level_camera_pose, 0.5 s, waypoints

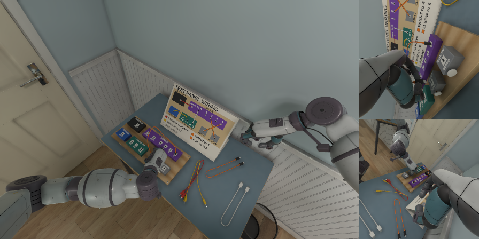R 317 574 317, 0 100 1, -96 0 28, 10, tips 24 37 133, 26 80 135, 9 54 93. L -127 825 387, -50 67 55, -64 14 -75, 0, tips 24 -43 133, 28 -70 136, 9 -56 79. Base. Camera 910, 3 80 61, 100 -3 0
R579644329500600501404500528010t500500500i500500500m500500500 L468706347450567555436514425000t500500500i500500500m500500500 B500500500

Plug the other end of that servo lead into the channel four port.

Rt499500500i500501500m500500499 L468709347444562555438513423000t505488494i501511494m500500499
